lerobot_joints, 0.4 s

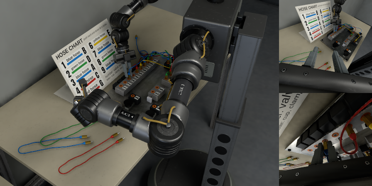R joints 77 15 -107 84 -56 18 24, 439 -41 70, -36 35 -86, -69 -72 0, 13. L joints 128 101 -123 111 -57 44 -133, 385 436 328, 30 -81 -50, -94 -34 0, 40. Torso joints 873. Base. Camera -114 1291 1232, 26 -70 -67, -93 -36 1
{"right_j1.pos": 76.9, "right_j2.pos": 15.1, "right_j3.pos": -107.4, "right_j4.pos": 84.1, "right_j5.pos": -56.0, "right_j6.pos": 17.5, "right_j7.pos": 23.7, "right_grip.pos": 12, "left_j1.pos": 128.3, "left_j2.pos": 100.9, "left_j3.pos": -122.9, "left_j4.pos": 110.8, "left_j5.pos": -57.3, "left_j6.pos": 43.7, "left_j7.pos": -133.0, "left_grip.pos": 37, "t1.pos": 873.3, "forward.pos": 0.0, "left.pos": 0.0, "turn_left.pos": 0.0}

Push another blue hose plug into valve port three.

{"right_j1.pos": 75.7, "right_j2.pos": 14.3, "right_j3.pos": -108.1, "right_j4.pos": 82.1, "right_j5.pos": -55.4, "right_j6.pos": 17.1, "right_j7.pos": 22.6, "right_grip.pos": 0, "left_j1.pos": 128.3, "left_j2.pos": 100.6, "left_j3.pos": -123.2, "left_j4.pos": 110.5, "left_j5.pos": -57.0, "left_j6.pos": 43.8, "left_j7.pos": -132.9, "left_grip.pos": 37, "t1.pos": 872.8, "forward.pos": 0.0, "left.pos": 0.0, "turn_left.pos": 0.0}
